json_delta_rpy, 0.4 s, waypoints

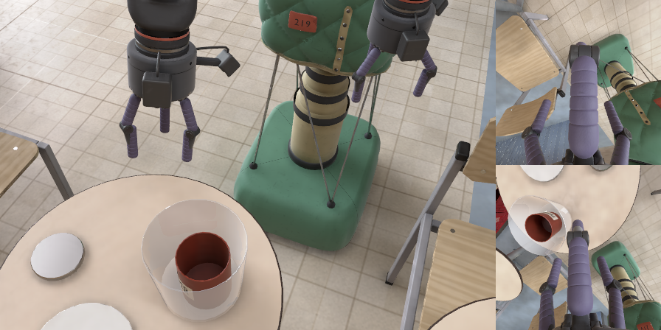R 720 -93 950, 23 -3 -97, -12 -99 0, 70. L 466 165 937, 0 0 -100, 0 -100 0, 102. Camera 1075 174 1436, -58 -23 -78, -37 93 1

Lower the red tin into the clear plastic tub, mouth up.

{"right": {"position": {"x": -37.6, "y": -36.2, "z": 7.8}, "rotation": {"roll": 0.3, "pitch": 3.2, "yaw": 1.5}, "grip": 1.00}, "left": {"position": {"x": 0.1, "y": -0.2, "z": 0.0}, "rotation": {"roll": 0.1, "pitch": -0.1, "yaw": 0.0}}}
